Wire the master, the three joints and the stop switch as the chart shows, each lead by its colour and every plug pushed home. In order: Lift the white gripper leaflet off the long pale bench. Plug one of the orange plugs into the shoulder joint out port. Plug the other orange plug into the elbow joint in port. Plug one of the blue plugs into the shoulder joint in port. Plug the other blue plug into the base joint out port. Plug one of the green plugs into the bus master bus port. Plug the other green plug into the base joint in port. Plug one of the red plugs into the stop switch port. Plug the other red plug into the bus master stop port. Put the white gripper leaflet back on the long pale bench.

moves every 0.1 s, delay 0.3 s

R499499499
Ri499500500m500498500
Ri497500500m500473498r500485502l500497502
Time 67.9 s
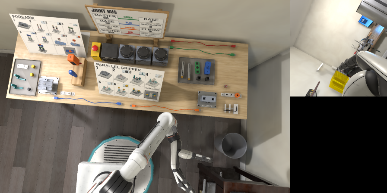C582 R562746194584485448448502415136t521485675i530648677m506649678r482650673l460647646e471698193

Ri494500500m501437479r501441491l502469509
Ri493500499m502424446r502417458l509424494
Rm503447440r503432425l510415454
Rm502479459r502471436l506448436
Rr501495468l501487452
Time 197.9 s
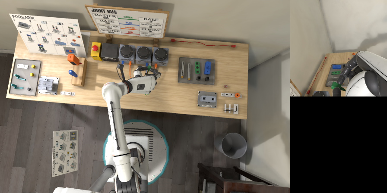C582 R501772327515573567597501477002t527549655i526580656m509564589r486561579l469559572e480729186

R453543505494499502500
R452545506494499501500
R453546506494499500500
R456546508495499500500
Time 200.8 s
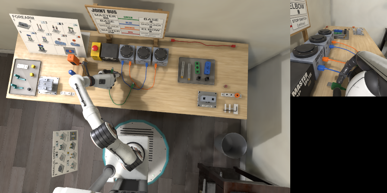C582 R441843342515584551597496477001t526549655i527580657m509564589r486561579l469559572e450742238

R504501523498494501500
R504500521499494501500
R502499513
R501499504500498500500
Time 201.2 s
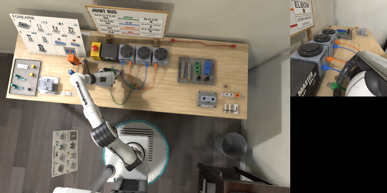C582 R441844346512586550598497482001t526549655i527580657m509564589r486561579l469559572e451743240

R501499500
hold
hold
R501499500
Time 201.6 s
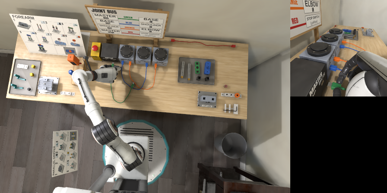C582 R442844351510586550599497486001t526549655i527580657m509564589r486561579l469559572e451744242

R500499503500502501500
R500499506500504501500
R501499507
R501499505
R501499503
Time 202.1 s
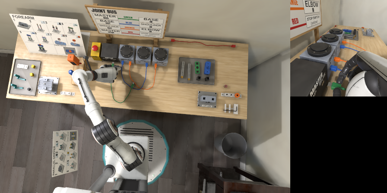C582 R442844352510586550599497485001t526549655i527580657m509564589r486561579l469559572e451744243

R501499503
R501498503
R501498503
hold
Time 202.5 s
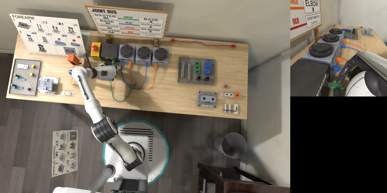C582 R442844355511586549598497483001t526549655i527580657m509564589r486561579l469559572e450746245

hold
hold
hold
R501499503500503500500
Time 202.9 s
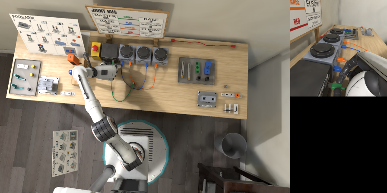C582 R442844356511586549598497483001t525549654i527580657m509564589r486561579l469559572e450746246

R501499506500505500500
R501499508501506500500
R501498510501505500500
R502499512500503500500
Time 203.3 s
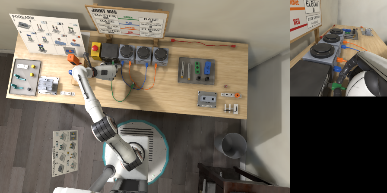C582 R442844356511586549598497482001t525549654i527580657m509564589r486561579l469559572e450747246

R503499513
hold
hold
hold
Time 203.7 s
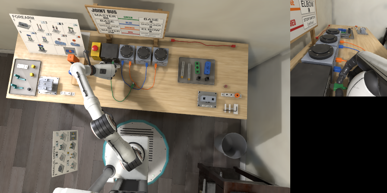C582 R442844357515586548596498474001t520550653i527581657m509564589r486561579l469559572e448750250

hold
R502499501
R501499496
R501500491
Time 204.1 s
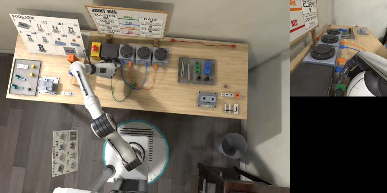C582 R442844359515586548597498474001t519550653i527581657m509564589r486561579l469559572e448751250

R500500488
R500499492
Rt506521489
hold
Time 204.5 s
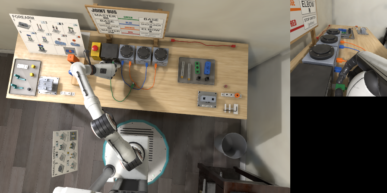C582 R442844357515586549597498474001t521550654i527581657m509564589r486561579l469559572e448749249

hold
hold
hold
R501499500502500501500
R501499502505500501500
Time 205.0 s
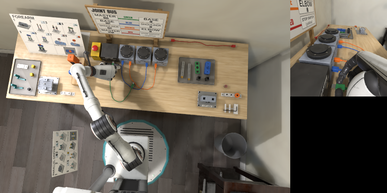C582 R442844355515586548597497474001t521550654i527581657m509564589r486561579l469559572e448749248

R501499503504500501500
R501499503
hold
R501498500
hold
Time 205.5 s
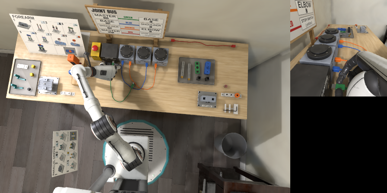C582 R442844357514584552597500474001t521550654i527581657m509564589r486561579l469559572e449748248

hold
hold
R501500501
R501500503
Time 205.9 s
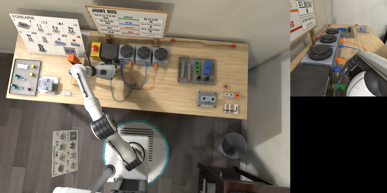C582 R442844357514584552597500474001t521550654i527581657m509564589r486561579l469559572e449748248

R501499503
R501499502
R501499502
R502499503
R502498505
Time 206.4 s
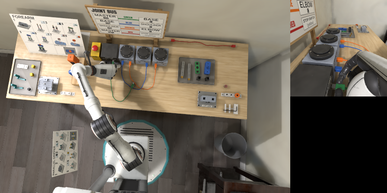C582 R442844358514584552596500474001t521550654i527581657m509564589r486561579l469559572e448749249

R501498506
R501499506
hold
hold
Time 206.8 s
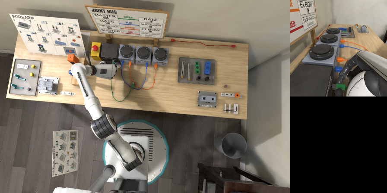C582 R442844359514584552596500474001t520550653i527581657m509564589r486561579l469559572e448749249

R501499499
R501499495500501500500
R502500494500503499500
R503500495499504499500
R503500498
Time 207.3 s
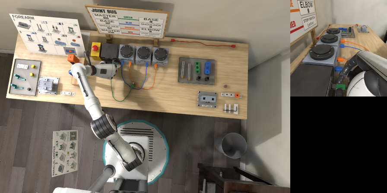C582 R442844359514584553597500474000t520550653i527581657m509564589r486561579l469559572e448749249

R502499499500501500500t505521489
hold
hold
hold
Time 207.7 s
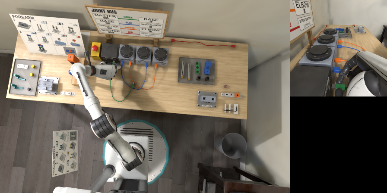C582 R443844357517584551595499470001t521550654i527581657m509564589r486561579l469559572e448750249

R500499500501499501500
R499499500501498501500
R500499500
R500499501
R501499502
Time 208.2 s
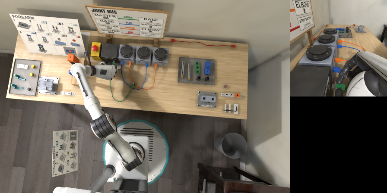C582 R443844357516584552596500471001t521550654i527581657m509564589r486561579l469559572e448750249

R501499502
R501499502
R501499502
R502499501
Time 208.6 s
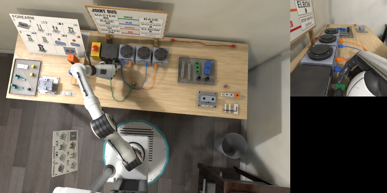C582 R443844358516584552596500471001t521550654i527581657m509564589r486561579l469559572e448750249

R502499501
R501499501
hold
hold
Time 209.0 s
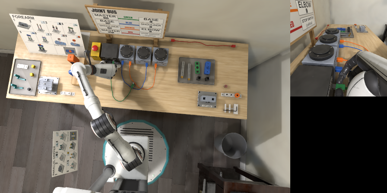C582 R443844359516584552596500471001t520550654i527581657m509564589r486561579l469559572e448750250

R501499501
R501499503500501500500
R501499504500502500500
R501499504
R501499504
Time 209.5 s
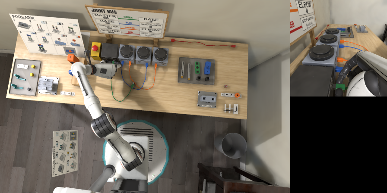C582 R443844359516584552596500471001t520550653i527581657m509564589r486561579l469559572e448750250

R501498504
R501498504
hold
R501499503
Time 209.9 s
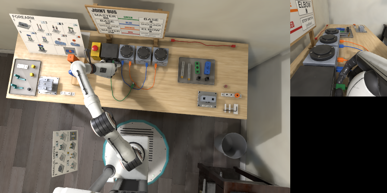C582 R443844360517584552595500469001t520550653i527581657m509564589r486561579l469559572e447752252

hold
Rt505519490i503479487
R501499501t504517492i502481490
R502499498t504512495i502486493
Rt501504498i500495498
R501499500500501500500t499500500i497501500
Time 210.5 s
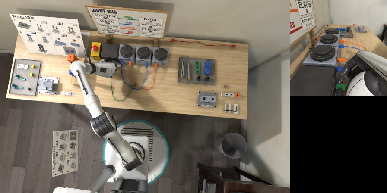C582 R443844361517584552595500469001t520550653i527581657m509564589r486561579l469559572e447752252

Rt500499500i499502500
Rt500498500i499502500
Ri499502500
hold
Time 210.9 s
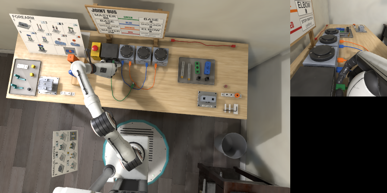C582 R443844361517584552595500469002t519549654i528582657m509564589r486561579l469559572e448752251

hold
R501499497
R501499492500499501500
R500499486500498501500
R499500484r501500500l499500500
R499502485
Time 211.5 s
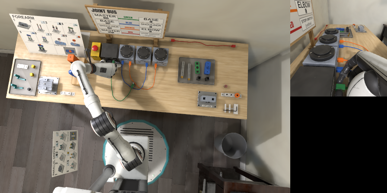C582 R443844360517584552595500469005t519547653i527584657m509564589r486561579l469559572e447752251

R499502491500500500500t502500500i500501499m500499503r500499502l500499502
R500500496t503501500i499501499m500499508r499498506l502498505
Rt504501501m500499508r499498505l502496506
Rt503503501i499497500m499499513r500497512l501498510
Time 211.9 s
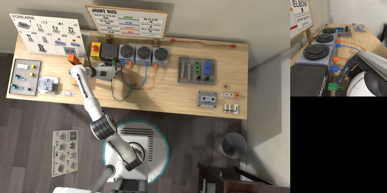C582 R443845354516584552596500471005t519547653i527584657m509564589r487561579l468559572e448748247

R501499499t502505501i500495500l501499508
hold
Rt501500500i501495500
Rt501498500i501495500
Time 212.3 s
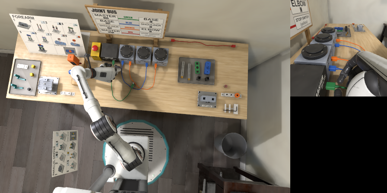C582 R442845354516584552596500471003t523549654i526584657m509562599r486558587l470555580e448748247

Rt501499500i500499500
Rt500506498i500496498m500501499r500501498l500501499
Rt501512495i501492495m500500496r500500496l501500496
R501499500t501515493i502488493m500500495r500500496l501500496
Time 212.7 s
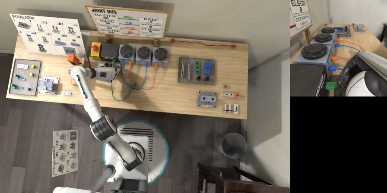C582 R442845353516584552596500471000t524551655i526580657m509561605r486557594l470555585e448748247

R501499502m500500495r500500496l501501496
R501499504500501500500m500500495r500500496l501501496
R501499505t502514494m500500496r500500496
R501498507501501500500m500500496r499501496l500501497
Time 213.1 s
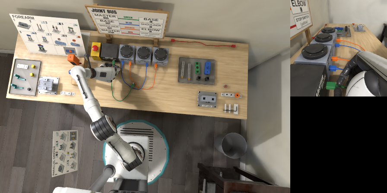C582 R442845354516584552596500471000t524551655i526578656m509562602r486557590l470555581e448748247

R502498508501501500500m500500496r499501496l500501497
R502498509500501500500m500500496r500501496l500501497
R502498510m500500496r500501496l500501497
R502498511
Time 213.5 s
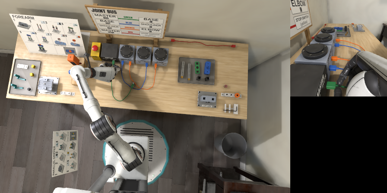C582 R442845354516584552595500469000t524552655i526579656m509562596r486557585l470557577e448749248

Rm500502498r499502498l500501498
hold
hold
R502499504m500501499r500502499
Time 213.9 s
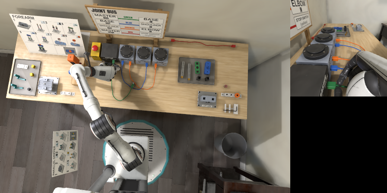C582 R442845355517584552595500468000t523553655i526579656m509562591r486558581l469558573e447750249

R502499501500500500500
R502500499t502509495i501492496m500500503r500500502l501499502
R502500498t501502498i500500499m500499505r500497509l501498508
R502500498t501497499i499506500m500498513r500498508l501498507
Rt501496500i499507501m500499507r500498510l501498509
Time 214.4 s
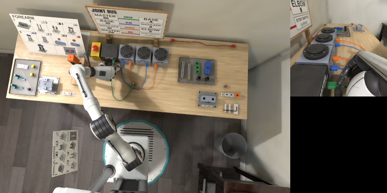C582 R442845355517584552595501468000t523552655i526579656m509564589r486560579l469559572e448749249

R501499498r500499507
Ri500501500m500500503r500499504l500499503
Rm500500503r500500502l500500501
Rm500500503
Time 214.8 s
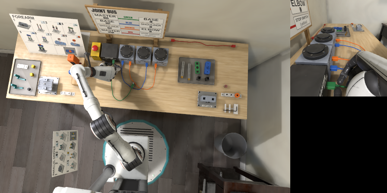C582 R442845355517584552595500468001t524550654i526582656m509562599r486558588l470557579e448749249

R500497498m500500503
R500488494t500501500
R502477488t500497500i500503500m499500502
R509473477501499500500t500492500i499508500
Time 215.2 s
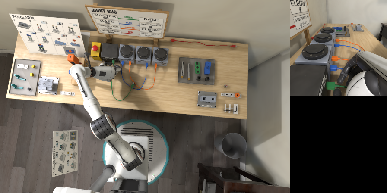C582 R442845355517584552595500468005t525548655i525585656m509562602r486557594l470556584e448749248

R517474467501498500500m500500501
R523478460501498501500
R528483456502498501500
R531493455
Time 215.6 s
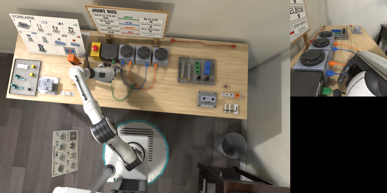C582 R442839351517584552595501469007t525546655i525587656m509562605r486557594l470556584e451744242

R532502456500500500500
R532512461499500500500
R531519464497501499500
R527522471
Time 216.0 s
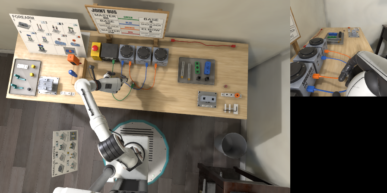C582 R454831331513582556596503473016t524540655i524593657m509562605r486557594l470556584e463733223

R522521476496501499500
R517517481496501499500
R514512486
R508507492
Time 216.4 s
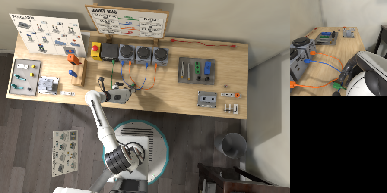C582 R467838316513583555596502473016t524540655i524593657m509562605r486557594l470556584e470729212

R503502497499501500500
hold
hold
hold
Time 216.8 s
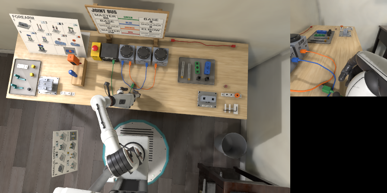C582 R473844310514584552596501472016t524540655i524593657m509562605r486557594l470556584e471729210

hold
R502506510499502503500
R504513519497504505500
R504514519497505505500
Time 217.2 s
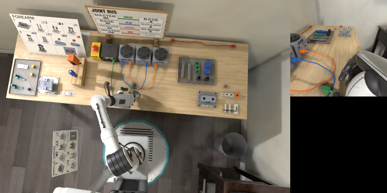C582 R473844310515585551596500472016t524540655i524593657m509562605r486557594l470556584e471729211

R503510514498504505500
R502505507
hold
hold
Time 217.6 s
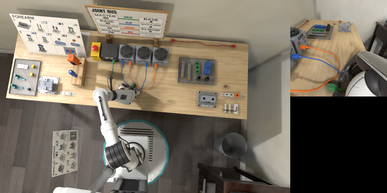C582 R474848316513587548594505467016t524540655i524593657m509562605r486557594l470556584e469731218

hold
R501504501500499501500
R502508503t500506500i500497500
R502507502t500508500i500495500
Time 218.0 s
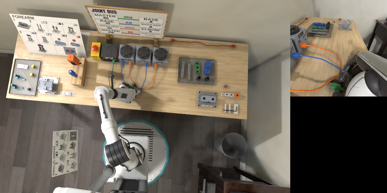C582 R474850318511588547594507465016t524540655i524593657m509562605r486557594l470556584e468731220

hold
Rt500502500i501495500
Ri501495500
Rt500501500i501495500
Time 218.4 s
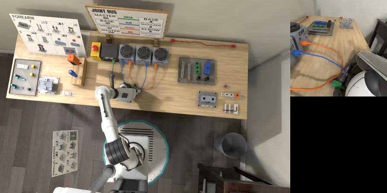C582 R475853319510588547594507466009t525546655i525590657m509562605r486557594l470556584e468731221

Rt500502500i500495500
Rt500504500i500495500
Rt500504500i500499500
Rt500503498i501496497m500500499r500500499
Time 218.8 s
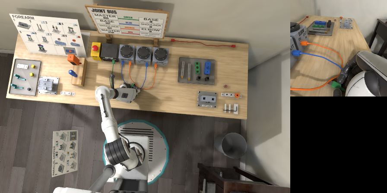C582 R475852319510588547594508466005t525547655i526585657m509562605r486557594l470556584e468731221

Rt501511493i502487492m500500496r500500496l500500497
Rt502519489i504479488m500499495l501500496
Rt503521489i505479487m500500495r500500496l501501496
Rt503521490i505478487m500500495r500500496l501501496
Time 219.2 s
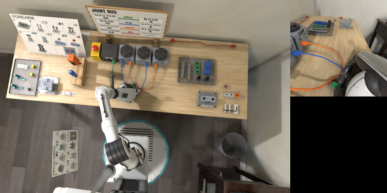C582 R475852319510588547594508466001t524550655i526583657m509562605r486557594l470556584e468731221

Rm500500496r500500496
Rm500500496r500501496l500501497
Rm500500496r500501496l500501497
R500497499t503522489i505478486m500500496r500501496l500501497
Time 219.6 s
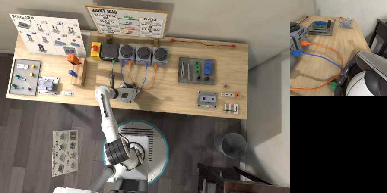C582 R475852319510588547594508466000t525551654i525582657m509562598r486557588l470557579e468731221

R498490494500498501500m500500496r499501496l500501497
R498480490501495501500
R502471496504491500500m500501497r499502498l500501498
R508470507505488499500
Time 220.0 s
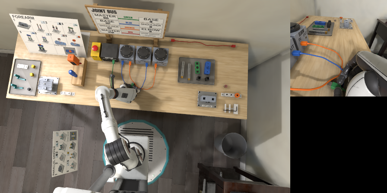C582 R474852318510588547594508466000t525551654i525582657m509562593r486558583l470558575e468731221

R515482521502488498500t503521489m500502499r500502498
R520496531498491496500
R521503534498493496500
R519505531498494496500
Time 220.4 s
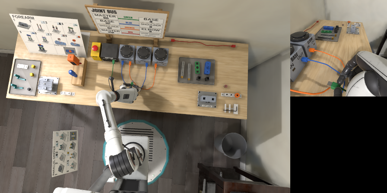C582 R476840319502585552598509481000t525551654i525582657m509563589r486560580l469559573e473729209

R516504524499495496500
R512503519499496497500
R507501510500498498500
R503500503
